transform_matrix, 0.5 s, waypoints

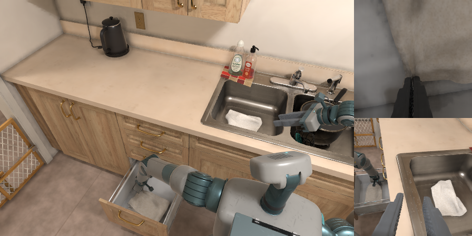R 446 16 1087, 26 72 -64, 94 -34 0, 36. L 348 739 195, 14 24 -96, -98 15 -11, 3. Camera -374 130 1834, 65 28 -71, 38 -93 -2
right matrix: 0.215 0.941 0.260 0.446 0.603 -0.337 0.723 0.016 0.768 0.001 -0.640 1.087; gripper: 0.036
left matrix: -0.121 -0.982 0.143 0.348 -0.958 0.153 0.244 0.739 -0.262 -0.108 -0.959 0.195; gripper: 0.003

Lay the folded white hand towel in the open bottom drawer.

right matrix: 0.215 0.941 0.260 0.445 0.603 -0.337 0.723 0.016 0.768 0.001 -0.640 1.087
left matrix: -0.120 -0.983 0.142 0.345 -0.959 0.152 0.239 0.748 -0.257 -0.108 -0.960 0.191; gripper: 0.000
